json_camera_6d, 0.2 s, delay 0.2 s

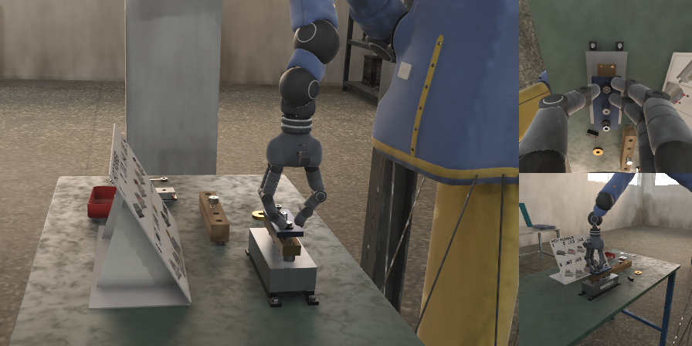R 62 88 1288, -5 96 28, -99 -1 -16, 16, tips 0 -21 177, 15 19 178, -15 17 177. Base. Camera 604, 5 -96 -29
{"arm": {"position": [0.062, 0.088, 1.288], "rotation": [0.151, 0.286, -0.946, -0.987, -0.007, -0.160], "gripper": 0.016, "thumb": [0.000, -0.021, 0.177], "index": [0.015, 0.019, 0.178], "middle": [-0.015, 0.017, 0.177]}, "base": [0.000, 0.000, 0.000]}

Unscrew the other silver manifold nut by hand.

{"arm": {"position": [0.060, 0.088, 1.286], "rotation": [-0.652, 0.178, -0.737, -0.757, -0.222, 0.615], "gripper": 0.016, "thumb": [0.000, -0.021, 0.177], "index": [0.015, 0.018, 0.178], "middle": [-0.015, 0.018, 0.177]}, "base": [0.000, 0.000, 0.000]}
